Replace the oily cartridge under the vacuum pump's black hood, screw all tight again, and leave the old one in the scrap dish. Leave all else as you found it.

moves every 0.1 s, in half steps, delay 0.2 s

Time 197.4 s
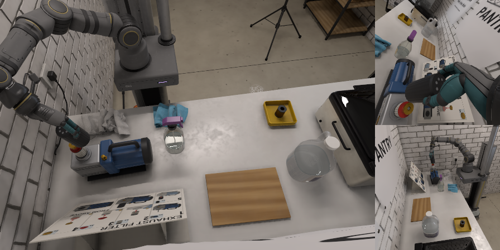C559 R407644332499600498592500461051t513506605i518570605m504569605e392610417

R498502499
hold
hold
hold
hold
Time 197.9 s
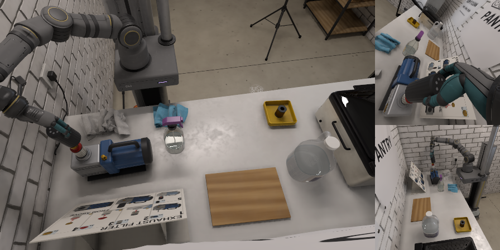C559 R401646333499600499594501467051t513506605i518570605m504570605e392613414

hold
R503498499
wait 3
R500502500492498502500
R499506502486498504500
R497508505481500505500
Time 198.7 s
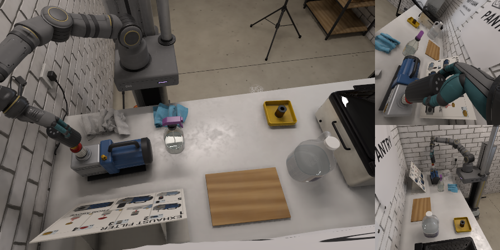C559 R401646332499600499594501467051t513506605i518570605m504570605e392613414

R497510505481500505500
R498522503484500504500e480500535
R499540502489500503500
R497566501
R500584500
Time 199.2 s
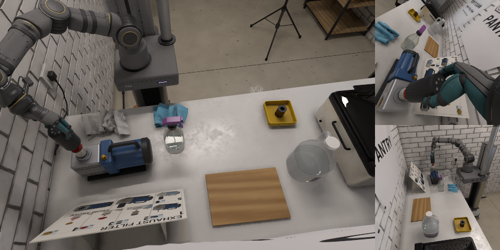C559 R401649333495599486595501467051t513506605i518570605m504570605e388611422

R500584500
R500570500
R500542500
hold
hold
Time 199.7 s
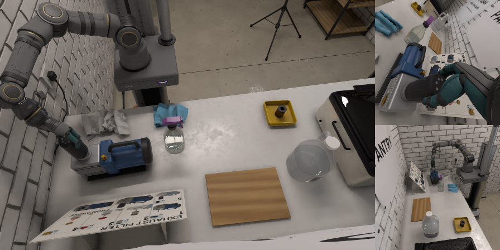C559 R400666333495599485594500467051t513506605i518570605m504570605e384616424

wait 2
R503500499
R503502499
R503506499
R500510500
R500512500
